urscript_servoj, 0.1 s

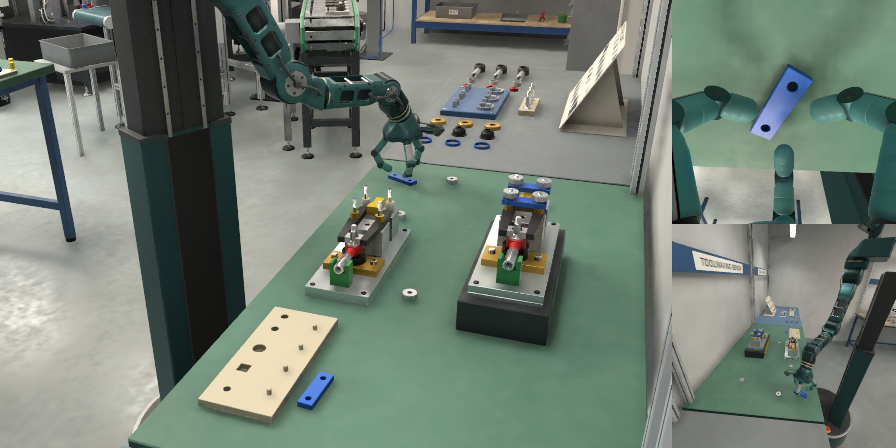R joints -81 21 64 10 -45 165, 140 477 24, 0 0 -100, 3 -100 0, 47, tips 0 -32 137, 28 16 136, -27 16 136. Torso joints 837. Base. Camera 1329 -767 699, -68 59 -43, 66 75 -2
servoj([-1.4192, 0.3625, 1.1126, 0.1662, -0.7934, 2.8812])
rq_move(174)
set_thumb([0.000, -0.032, 0.137])
set_index([0.028, 0.016, 0.136])
set_middle([-0.027, 0.016, 0.136])
set_torso([0.837])
set_base([0.000, 0.000, 0.0000])

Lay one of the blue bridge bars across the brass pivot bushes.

servoj([-1.4198, 0.3663, 1.0924, 0.1684, -0.7756, 2.8785])
rq_move(173)
set_base([0.000, 0.000, 0.0004])
